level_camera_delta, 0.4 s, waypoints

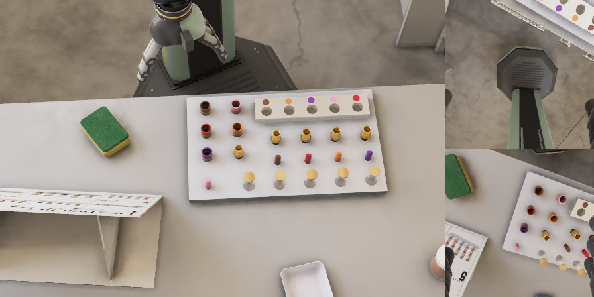R -97 1086 741, 0 100 0, 90 0 43, 126, tips 0 -75 145, 23 74 147, 0 74 147, -23 74 147. L 192 1074 933, 0 100 0, -90 0 -43, 126, tips 0 76 145, 23 -103 128, 0 -74 147, -23 -103 128. Base. Camera 2255, -2 89 46, 100 2 0

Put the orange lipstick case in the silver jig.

R499501497500500500500 L499501497500500500500t500500500i500501500r500501500 B524492396
